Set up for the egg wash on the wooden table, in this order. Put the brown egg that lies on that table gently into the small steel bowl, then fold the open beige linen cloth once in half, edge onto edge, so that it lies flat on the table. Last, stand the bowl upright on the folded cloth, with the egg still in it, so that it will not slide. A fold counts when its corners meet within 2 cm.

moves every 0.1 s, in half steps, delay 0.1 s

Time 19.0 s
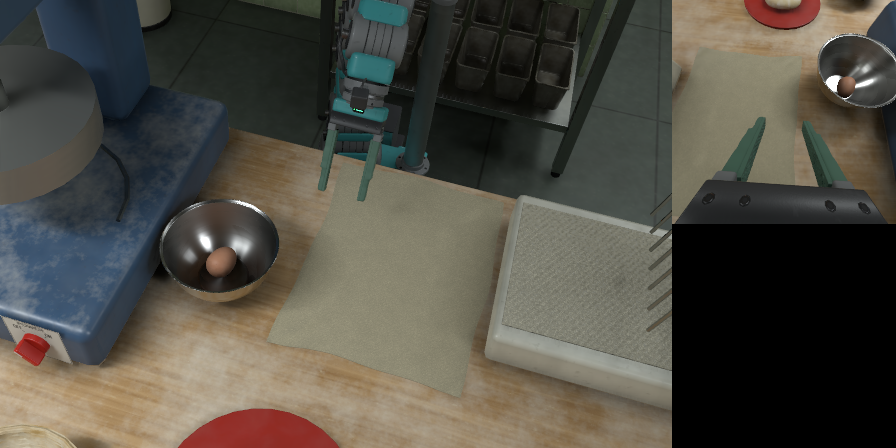C551 R514721446483581444404500530053e527692539

R494506499500500500472
R489518497502500499500
R480534494504500500500
R473548491506500499500
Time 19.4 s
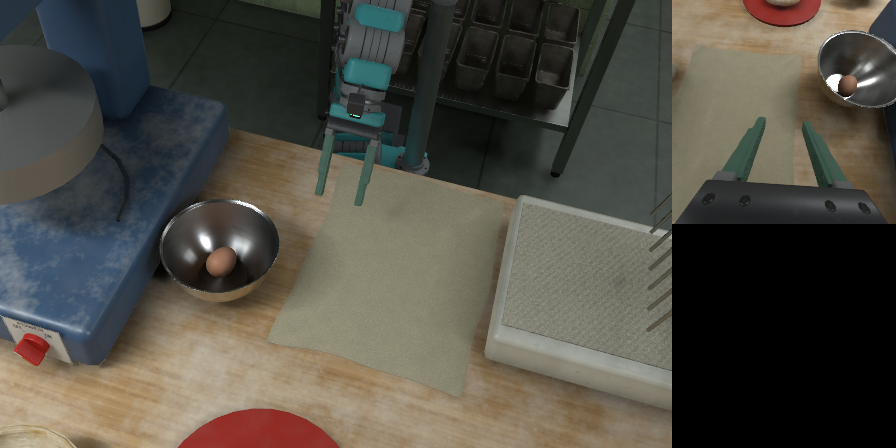C551 R512724445483581445404500529051e526693539

R471558488508500497500
R470564486506500499500
R477562486503500498500
R486552490
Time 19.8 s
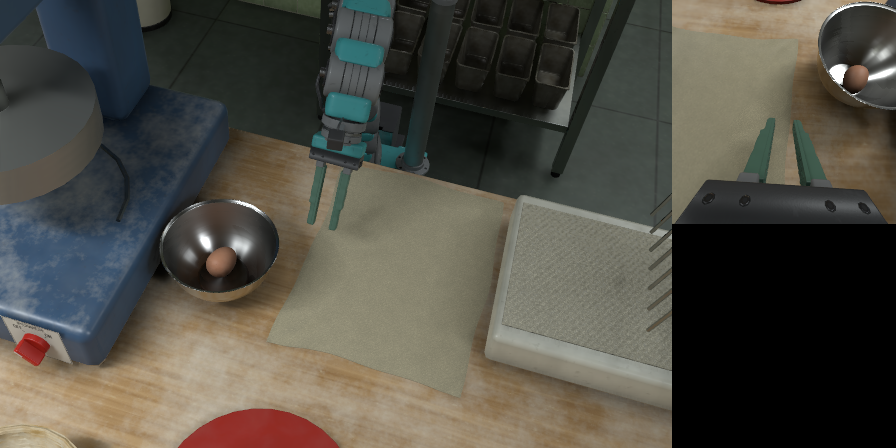C551 R506738442484584449404500530025e521695536

R494542490
R496532493
R495520496
R497512499
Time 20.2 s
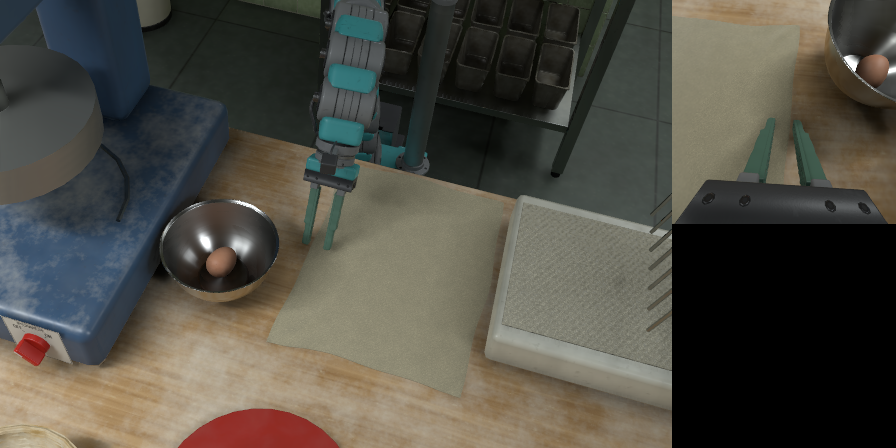C551 R505747440484585449404500530025e520697535

R499506503
hold
R498506501503500501500
hold
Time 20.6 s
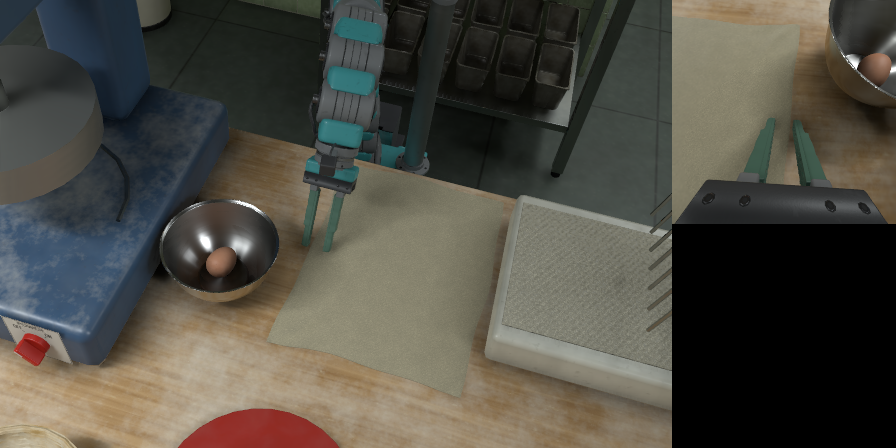C551 R505747439484584448405501530025e519698536

R499506503503500501475
hold
hold
hold
hold
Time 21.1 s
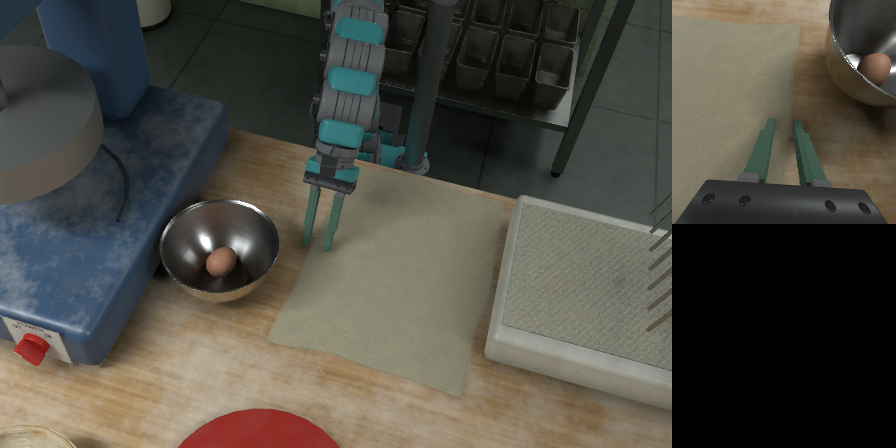C551 R505747439484584449405500530023e520698535

hold
hold
hold
R498504501
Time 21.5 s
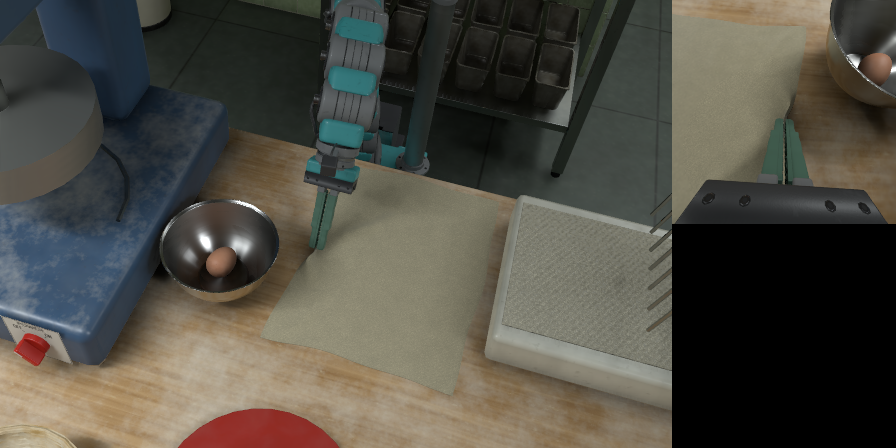C551 R505747440484584449404500530002e520698535

R502496499502500499500
R508484497
R518462496
R529442494499498498500
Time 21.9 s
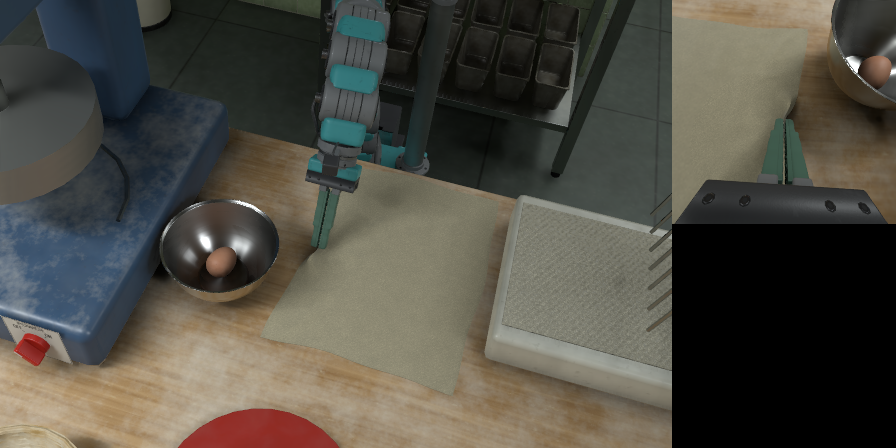C551 R506745439485585450405500530002e520697534

R539434490501498497500
R546434487
R556440484496498498500
R560442483491498496500
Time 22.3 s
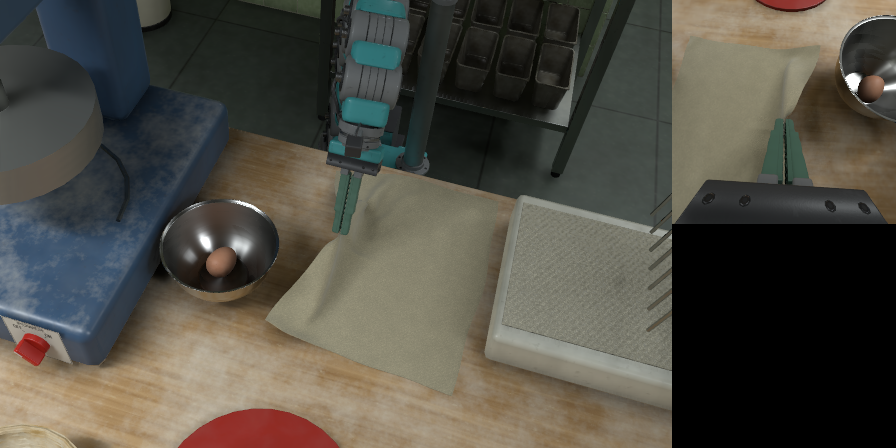C551 R516731436486585450404502529002e525696527

R563450484488498496500
R568456481488498496500
R573464480488498496500
R576478478488498496500
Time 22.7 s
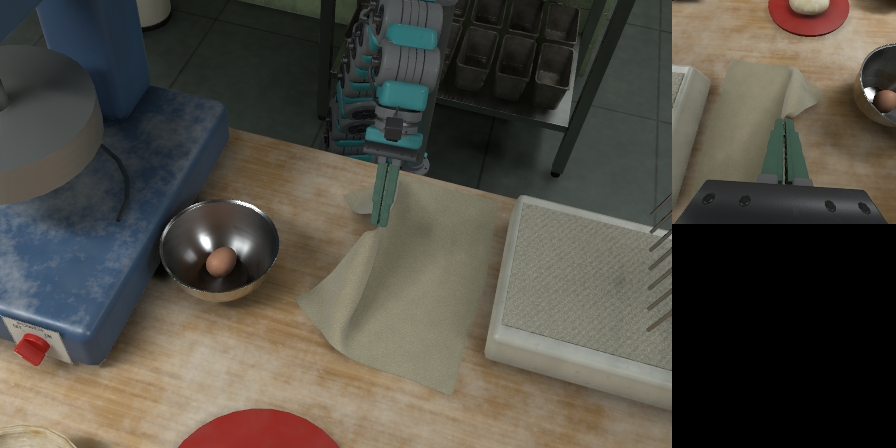C551 R530721432489582443404506527002e533697522

R576496478492496495500
R576514478497496495500
R573528480501498494500
R568536484505498497500
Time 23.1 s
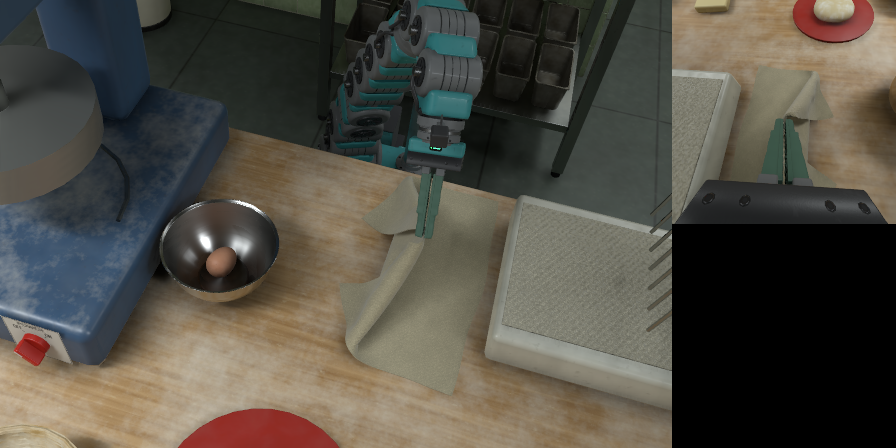C551 R547722426493580440404510525002e541700517

R560546486508498497500
R554556485511498498500
R542554488512498500500
R531548493512498500500
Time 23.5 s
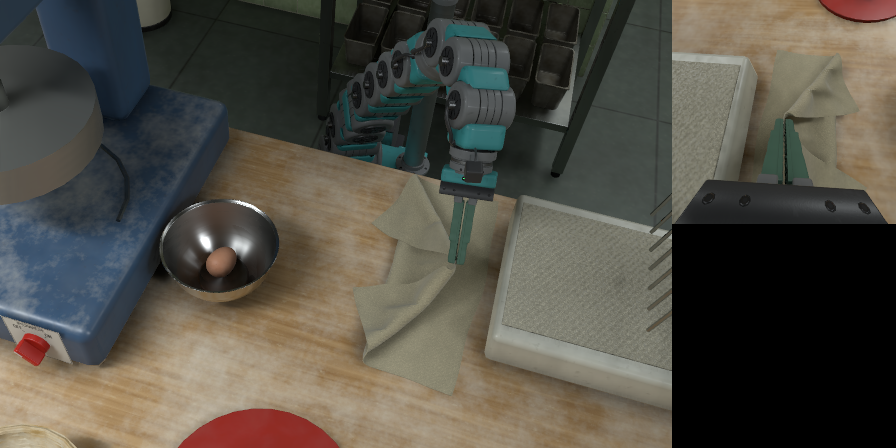C551 R561734422494584446404510525002e548705511

R522542498508498497500
R515540498506498499500
R509532499504498500500
R507524500
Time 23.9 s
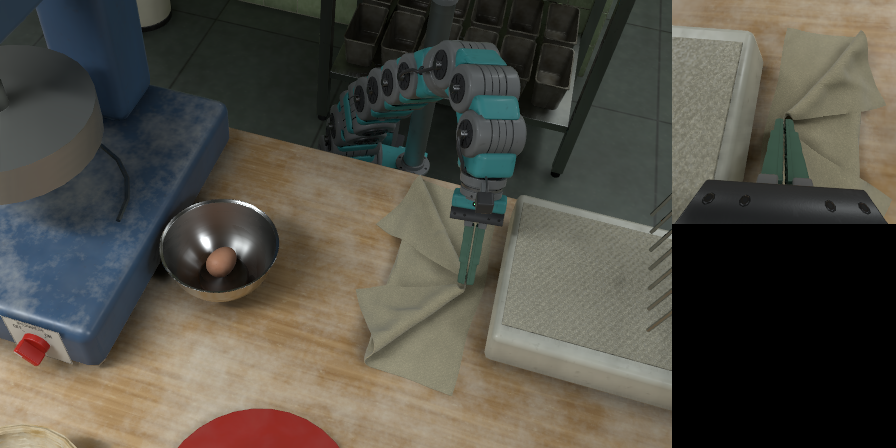C551 R565744421496587451403508524002e551708507

R502510503
R499500503500500500500
hold
hold
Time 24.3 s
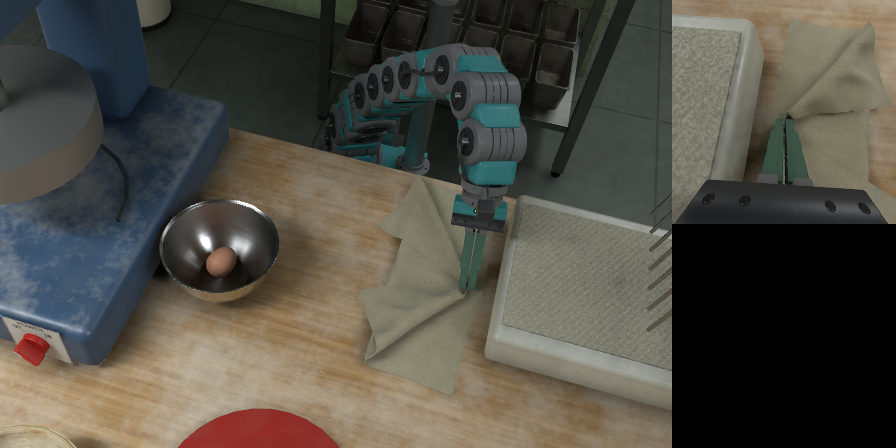C551 R566746421496587452403508524002e551708508

hold
hold
R499498503500500500513
hold
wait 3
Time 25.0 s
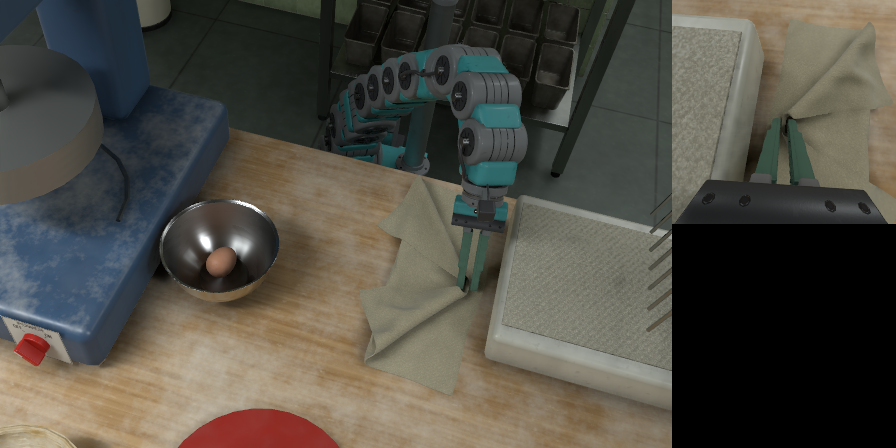C551 R566746421496587452403508524014e552708507

R501490502
R504480502497500499500
R504466502493500497500
R505448504489500497500
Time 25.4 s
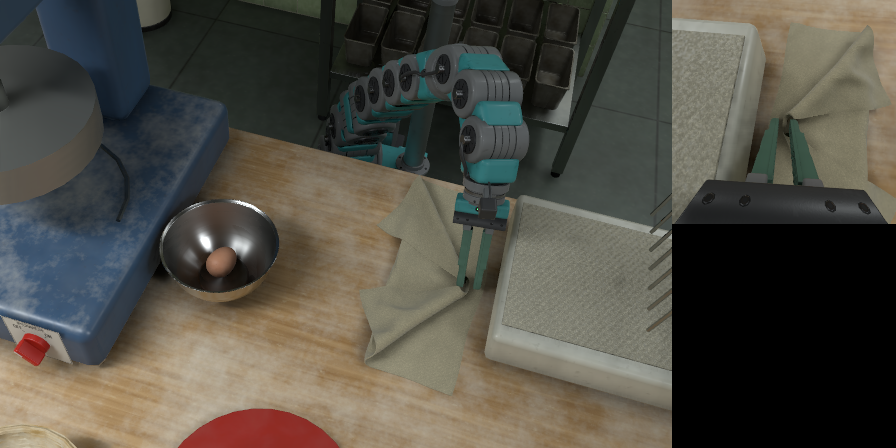C551 R567744421496587451403509524015e552708507

R492442503486510500500
R473448503482522502500
R456464502481534507500
R448486504481544512500
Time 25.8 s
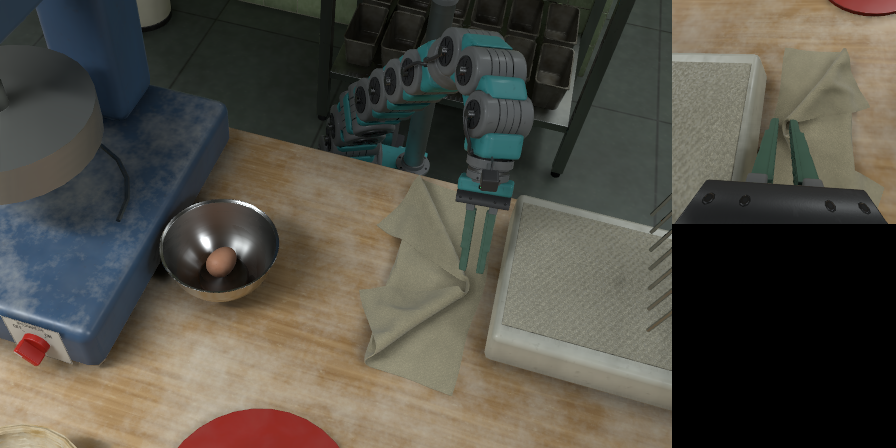C551 R565733421492581443405512530015e553707510

R444500502482548513500
R444498502482550513500
R444500502482550513500
R446502503482550513500
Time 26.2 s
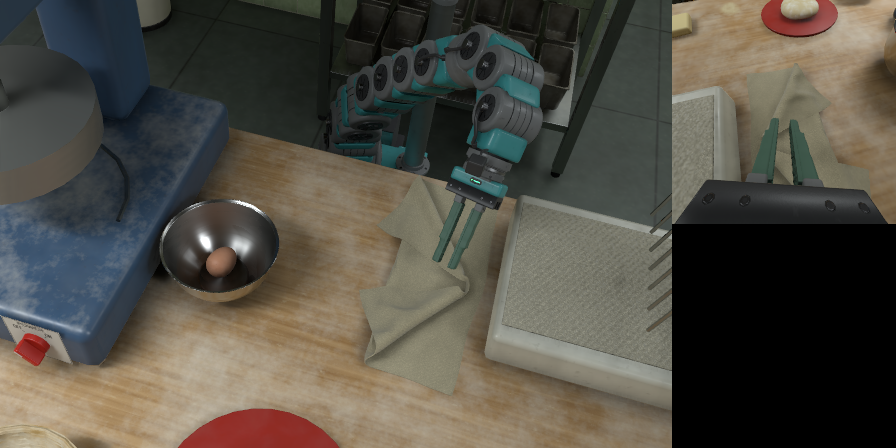C551 R553731421463571440421510560015e560708514

R445500506484550512500e538540462
R445500506484550512500e540542454
R450498507484546512500e536546449
R459500507488538510500e532544449
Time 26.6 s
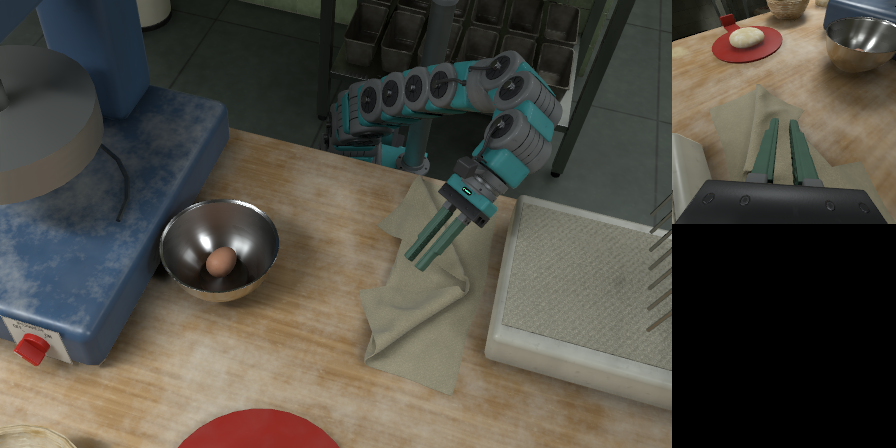C551 R541732422436560451447513584015e567716507

R470498509491528508500e527532464
R481500507494518506500e522520475
R489500505498510504500e514512484
Re509508492
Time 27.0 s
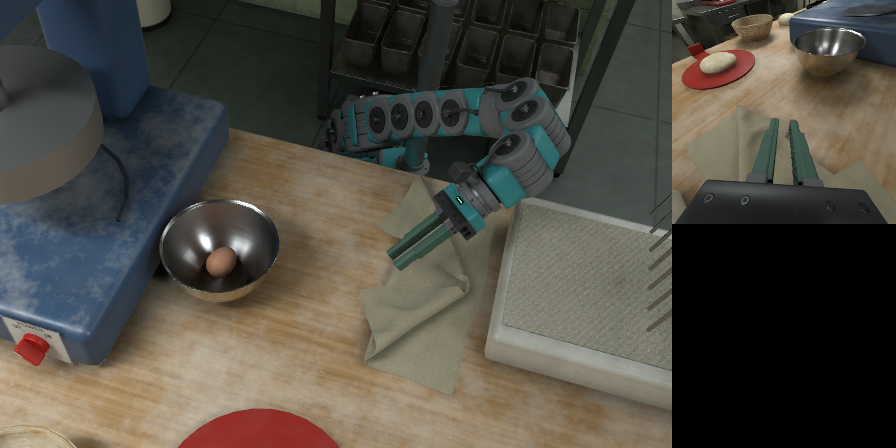C551 R534732422424553462466517592015e572722500

hold
R498498504
R498498504500500500511
R497500502502500499500
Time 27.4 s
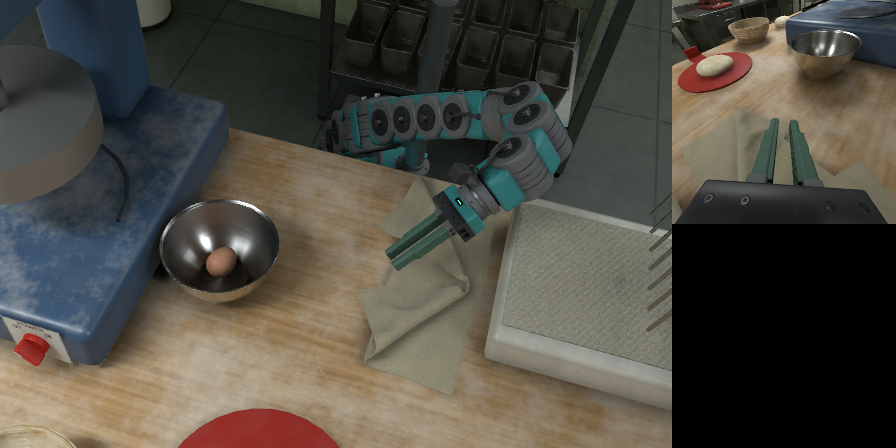C551 R534732422423552463467517593015e572723499

R493502500505496497500e496492500
R487508494507492493500e484478512
R481512493510486486500
R476518489514482484500
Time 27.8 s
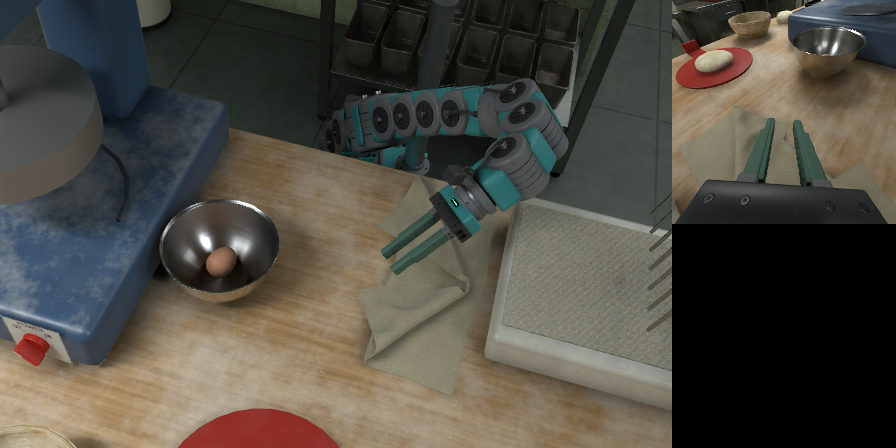C551 R532733422425555463465515593026e571720500

R471522488517482482500
R472532489519486486500
R476542492517492494500
R481540496515496498500
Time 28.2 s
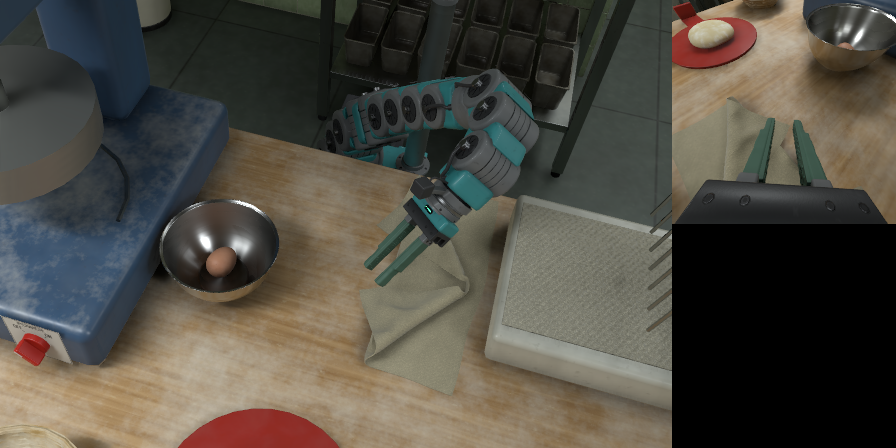C551 R526739419437568463455508589026e561716499

R487532499511498498500
R490522499507500500500
R494512501
R498506501
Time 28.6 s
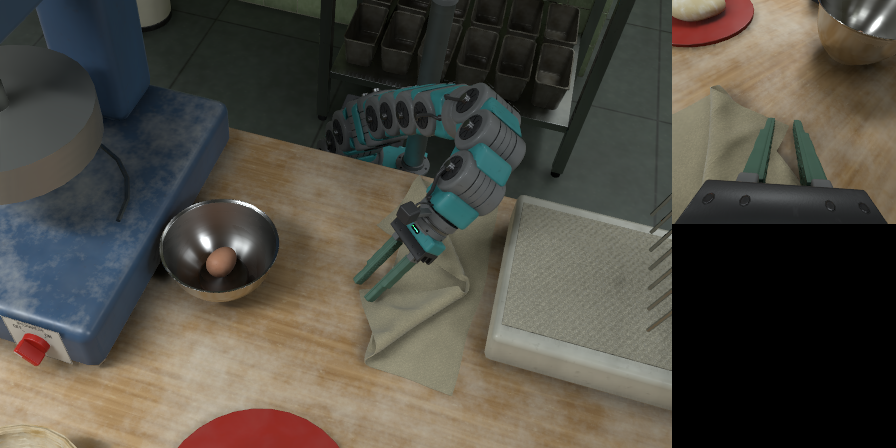C551 R523747418438572468454500589026e559718496

hold
hold
R499504503502500499474
hold
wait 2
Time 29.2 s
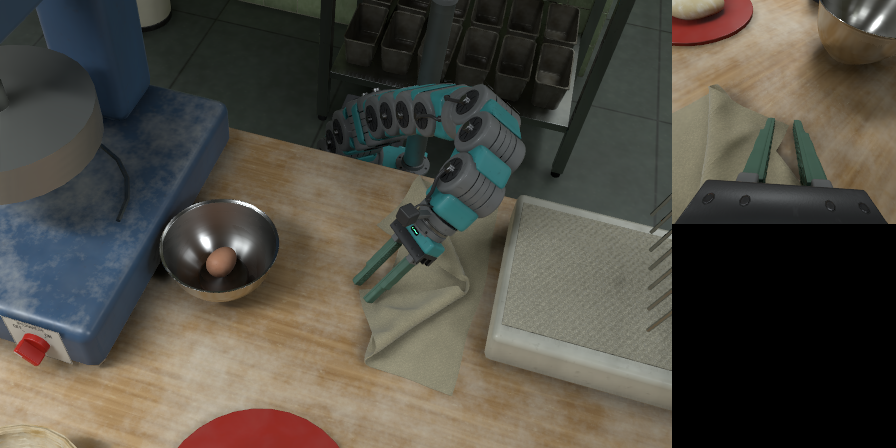C551 R523747418438572468454500589026e559718496

hold
R497504502
hold
hold
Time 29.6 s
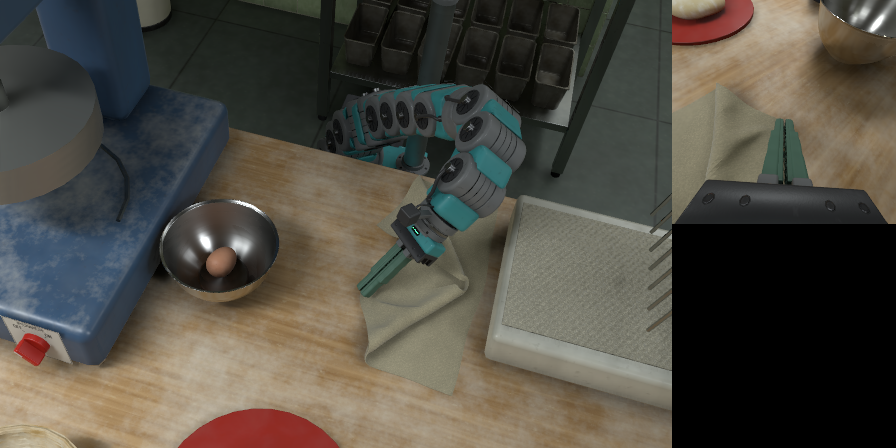C551 R524747418438572468454500589002e559718496

R497500502500498500500
R502494499498494501500
R507480493495488503500
R518462484492476505500
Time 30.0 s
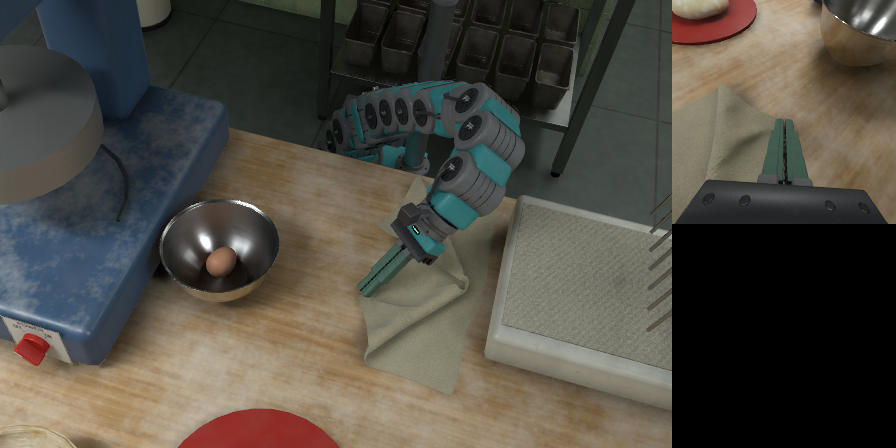C551 R524746417439571465451500587002e558717497

R527448476487466506500
R537444465484460508500
R544448454482456509500
R548458444484456508500
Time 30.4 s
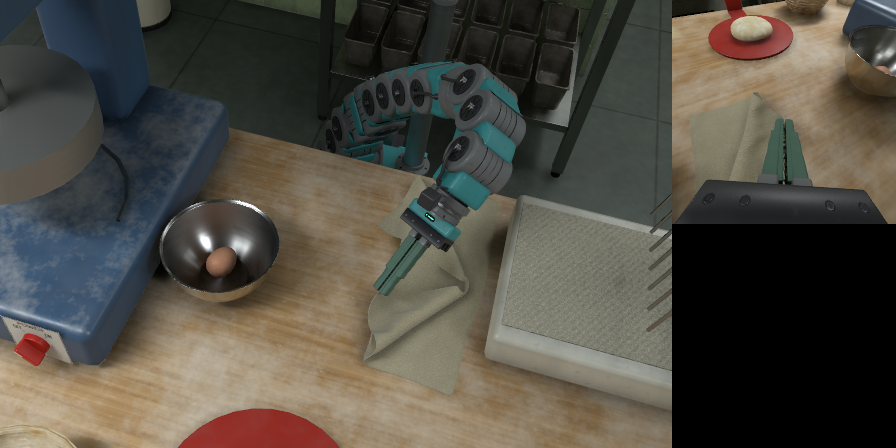C551 R531736410446564445431504572001e557712504

R550466440484460508500
R551478438484462508500
R549494439485462507500
R544508439485464507500
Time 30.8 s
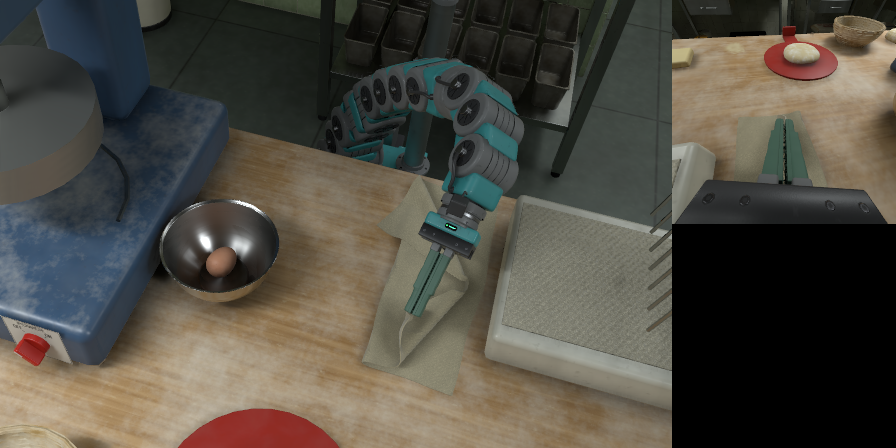C551 R542731396461554426413504549001e555712505

R541518441485464507500
R536528444484462505500
R527540452487464506500
R521542466487466506500
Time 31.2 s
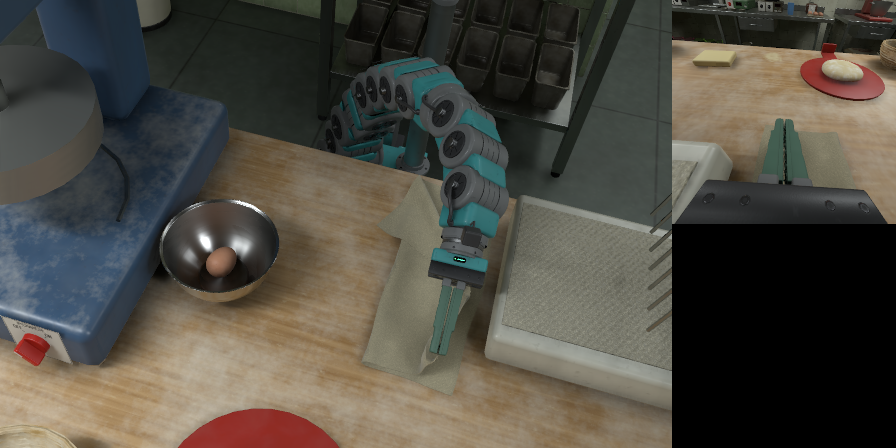C551 R550737383479544413403503524001e550714503

R515538479489470505500
R505528490492478503500
R501516494496484500500
R500508500
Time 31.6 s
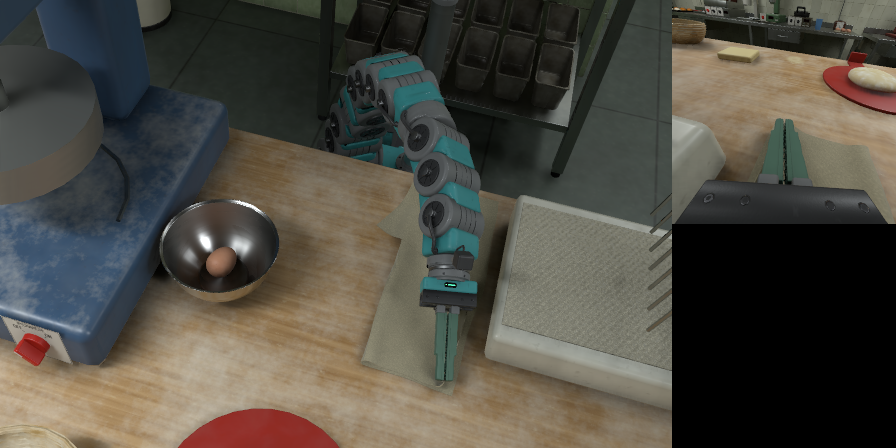C551 R553745378494538408400500506001e543716502

hold
hold
hold
R501496502500500500513
hold
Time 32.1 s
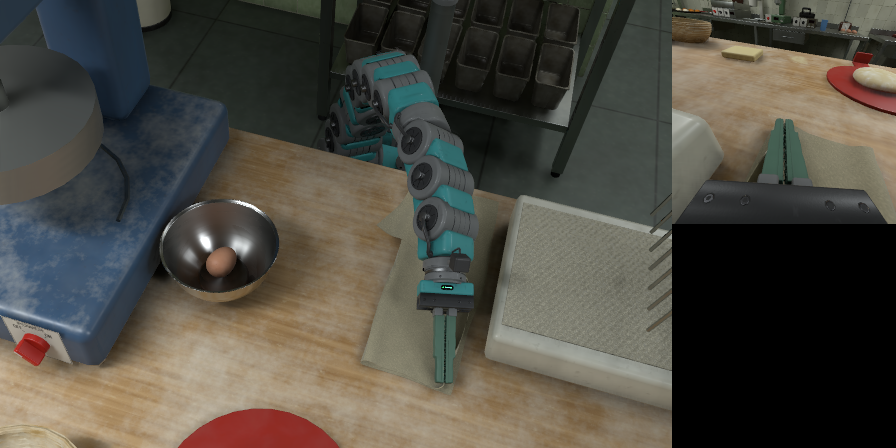C551 R553746378496538407400500504001e541717502

hold
hold
hold
hold
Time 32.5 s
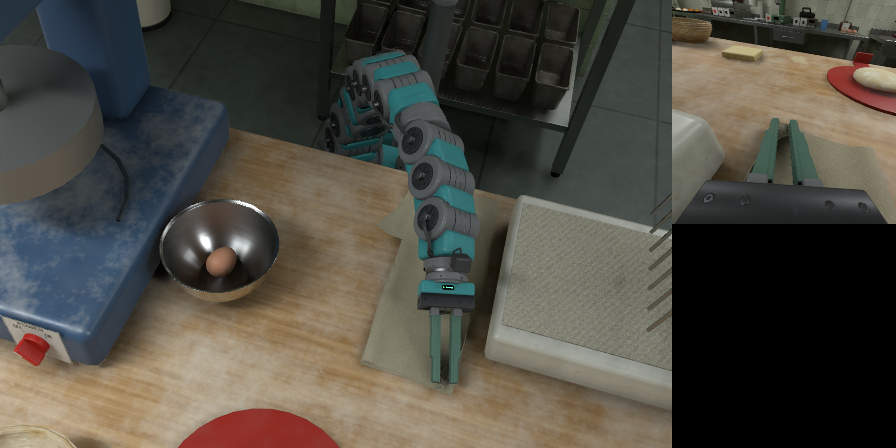C551 R553745377496538408400500504014e541717502

R499498503499500498500
R501496502499500494500
R506494501499500487500
R513492501498500475500
R515484502498500471500
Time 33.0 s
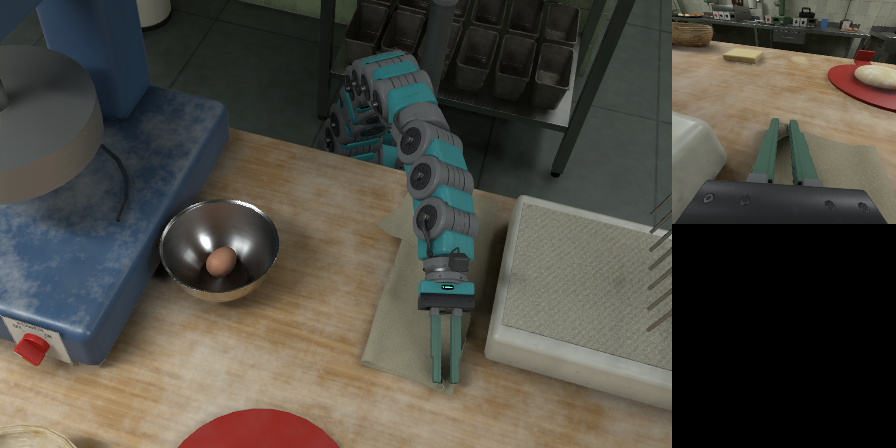C551 R554745377498538407400505504014e541717502

R509462504499500479500
R500442512502500492500
R483434529503498498500
R470436550508498502500
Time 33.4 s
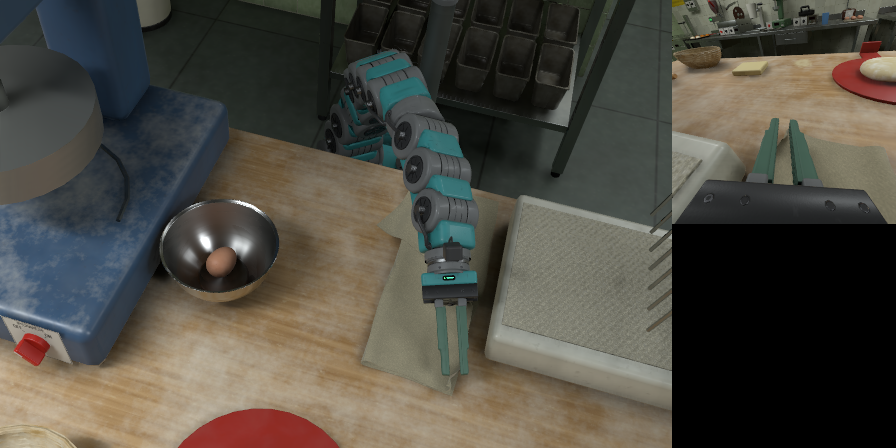C551 R556738378504537407402520504014e538715503

R469452574518496505500
R476472593524494508500
R473480604529494508500
R473488604530494510500
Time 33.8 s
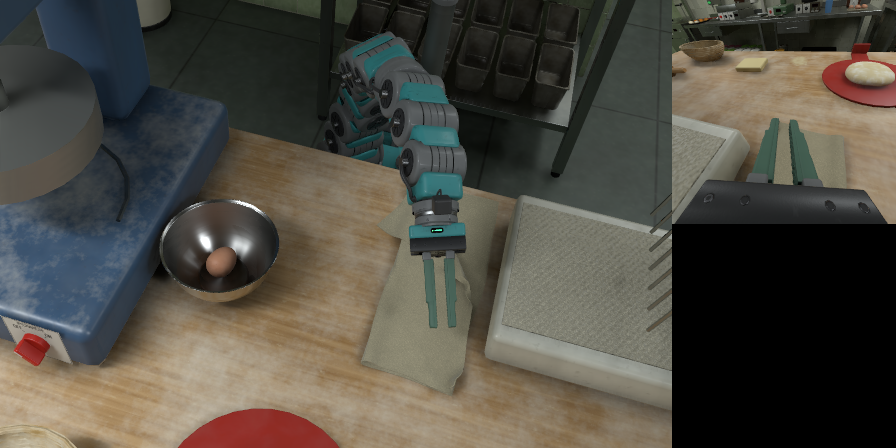C551 R550727393506547412401517502014e531707513

R473494604529494508500
R473498607531496509500
R473502607531496509500
R474506609531494509500
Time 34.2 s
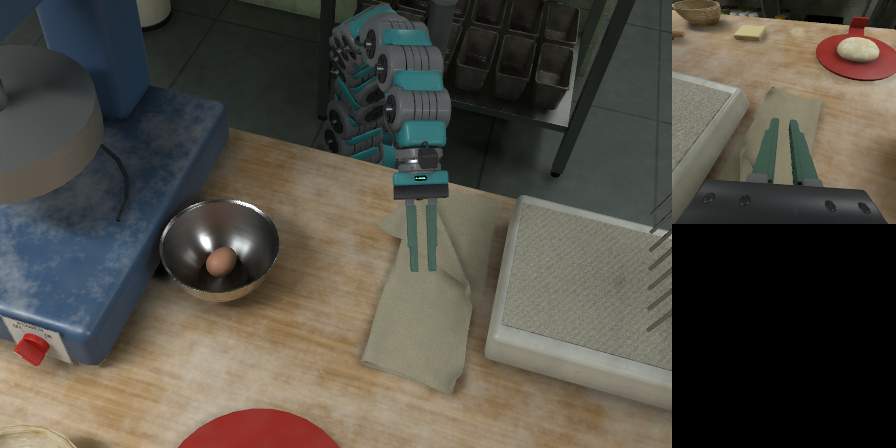C551 R544726416507565424401511501014e526700526

R472510610531494509500
R474516609532494510500
R473520607532494510500
R473520604531494509500e484492527
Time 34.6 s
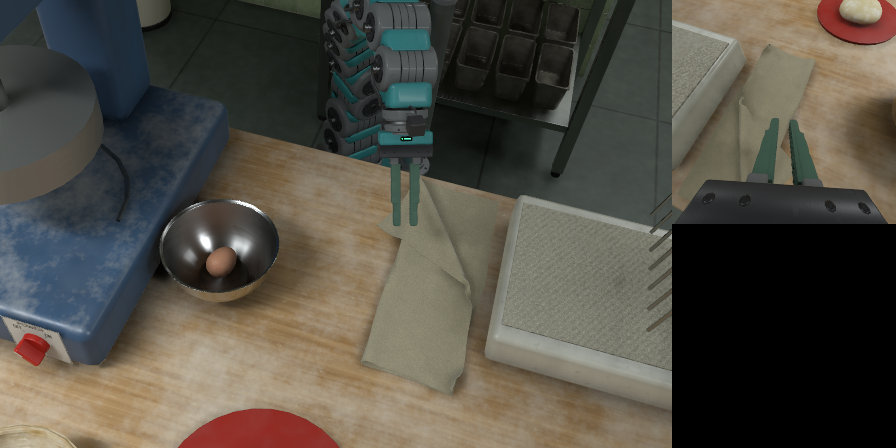C551 R539728440506579439400505497014e522695537

R475518591528496506500
R481518571523496507500
R486514549518498505500
R492508529511500503500
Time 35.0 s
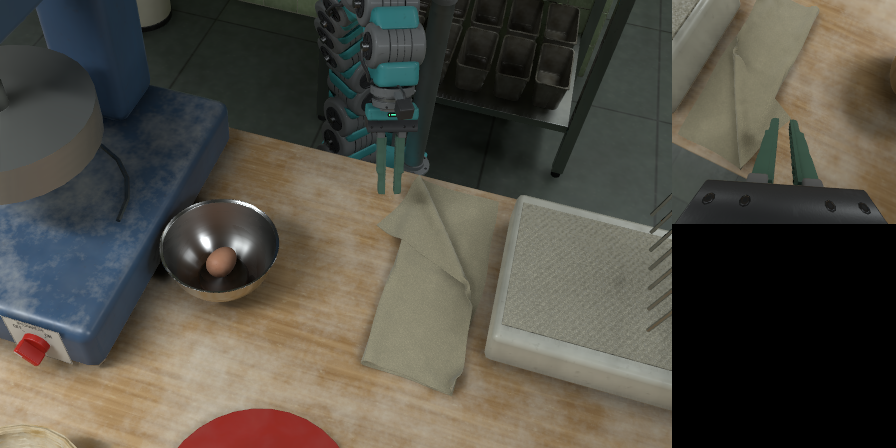C551 R534732459504589455400501493014e517694544

R495504515
hold
R497500502501500502500
hold
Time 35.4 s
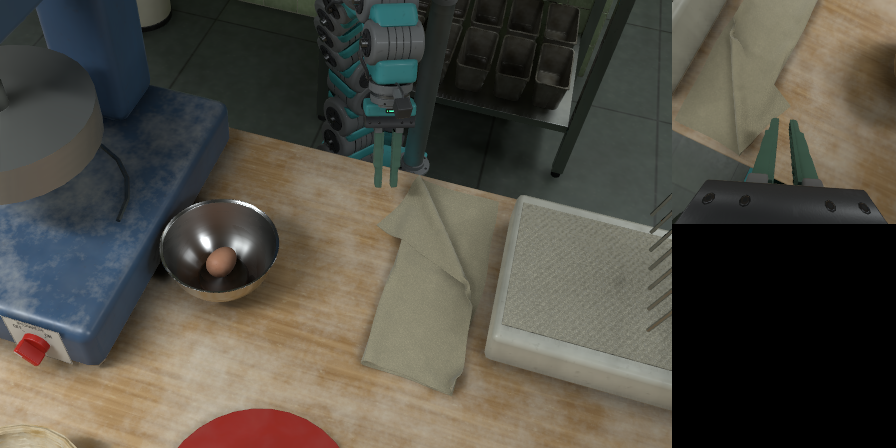C551 R533733463503591459400500493014e517693545

R499500498500500500511
R499502491497502499500
R497510481494506499500
R497520469493510500500
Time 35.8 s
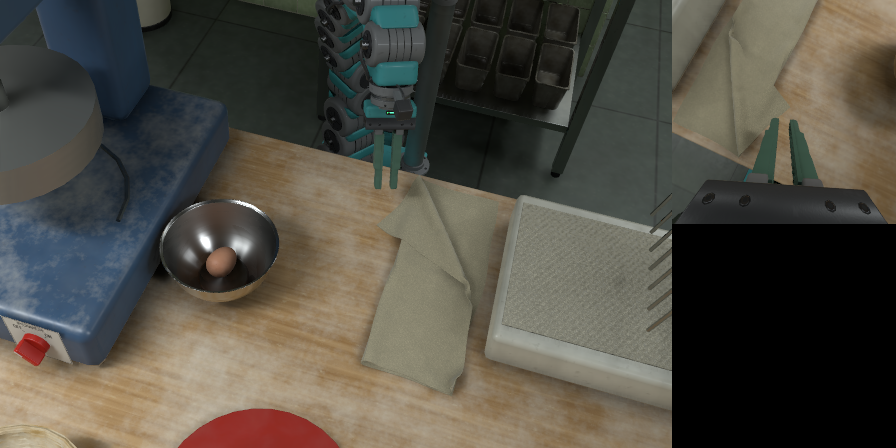C551 R533734462502591459400500494014e517694544

R498530463491510501500
R499538468493508500500
R496542479494506499500
R499538487
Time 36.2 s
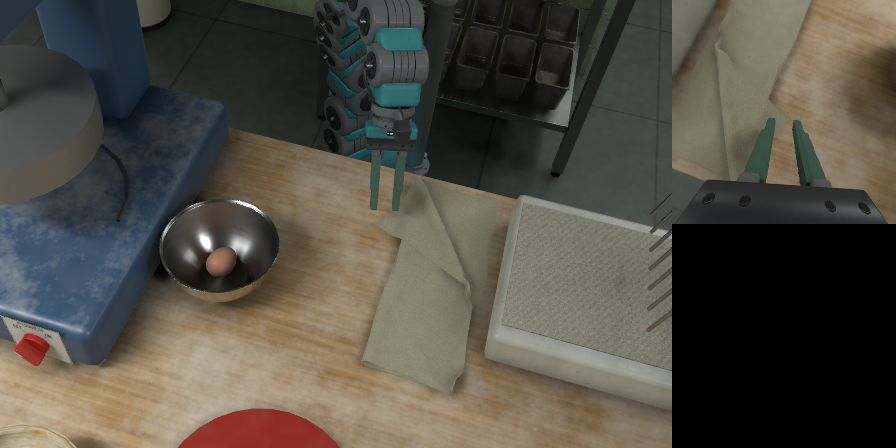C551 R533740455499589454400499501025e517696542

R497528495
R499518498
R498508501
R498504501
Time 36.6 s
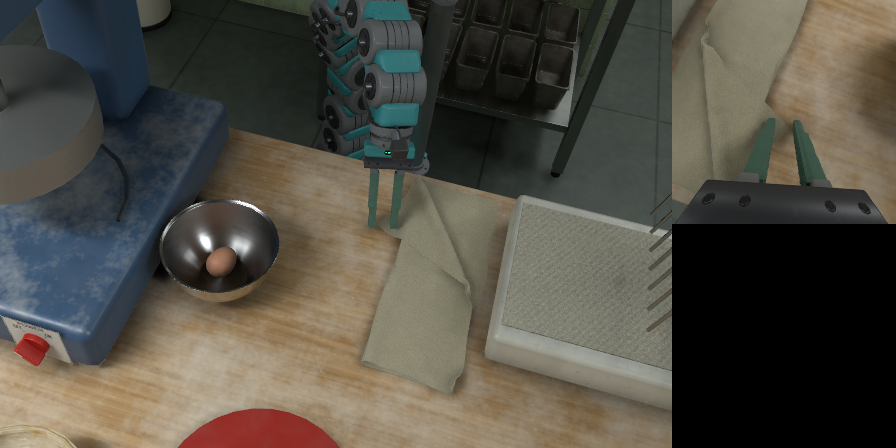C551 R533747452499588453400500502025e516698542

hold
hold
R498504501503500501474
hold
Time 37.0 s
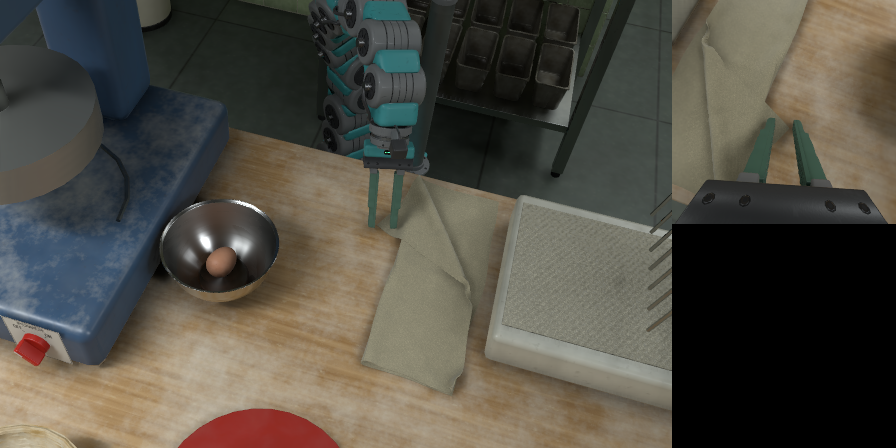C551 R533747452499588453400500502026e515698542

hold
hold
R496504500500500500500
hold
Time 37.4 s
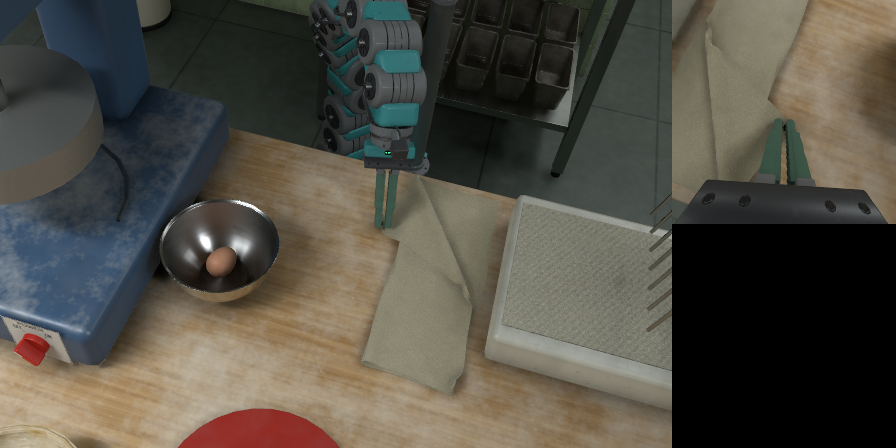C551 R533747452499588453400500502003e516698542

hold
hold
R500502500
R504492500498496501500
R514478500496492500500
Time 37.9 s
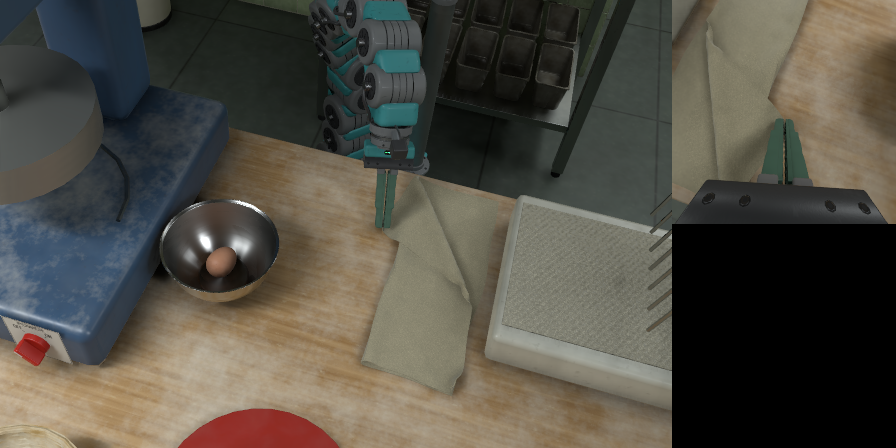C551 R533747452499588453400500501002e515698542

R531460504493486497500
R546450506491482496500
R555452508489482497500
R563458510489482497500
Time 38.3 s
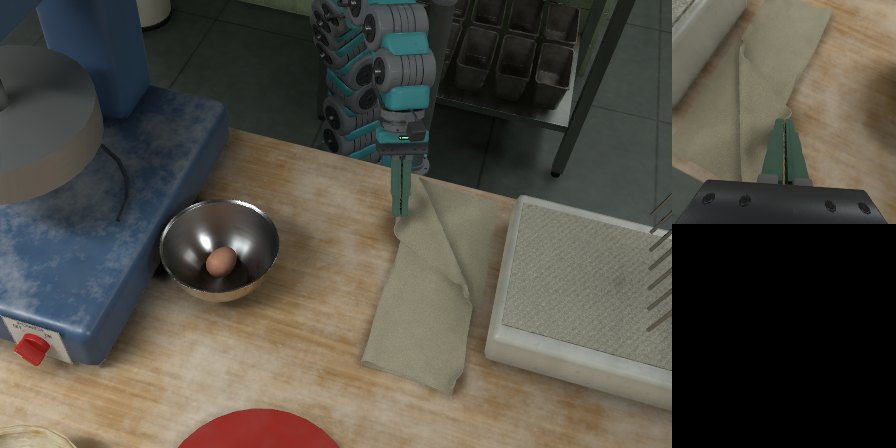C551 R541738453506585448400501490002e517696543

R568466514489482497500
R569474516491484496500
R572486516491484496500
R573498518491484496500
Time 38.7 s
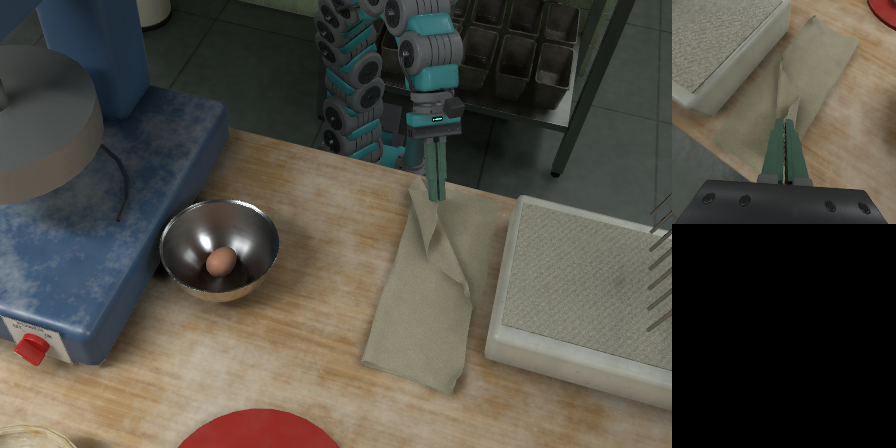C551 R557732456514581443402501478002e521695547

R573508523493484497500
R569520523493486497500
R563528522491484496500
R554538523491484496500
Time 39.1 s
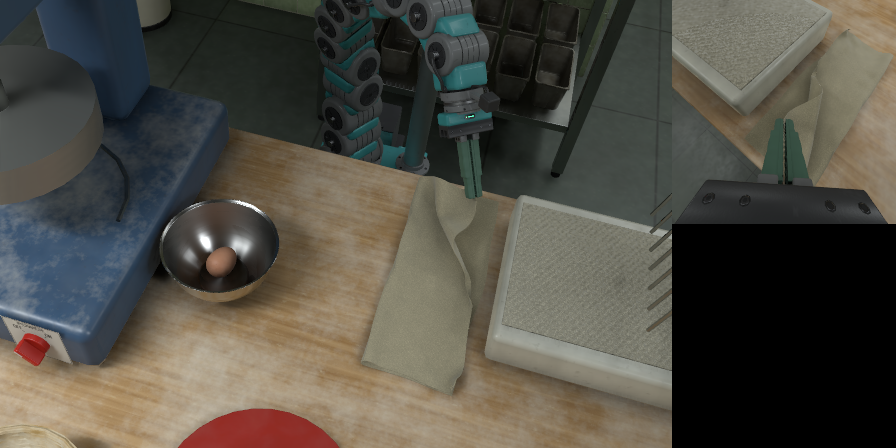C551 R573735460521577440405500467002e525695551

R539538521492484495500
R527538516493486497500e472518501
R514532510496488498500
R507522507496492498500
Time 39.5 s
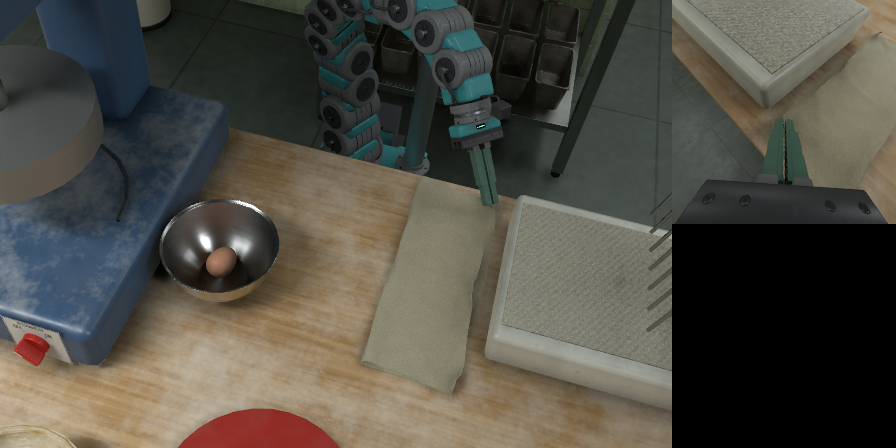C551 R582744464529573438410499457002e523698554

R500510504
hold
hold
hold
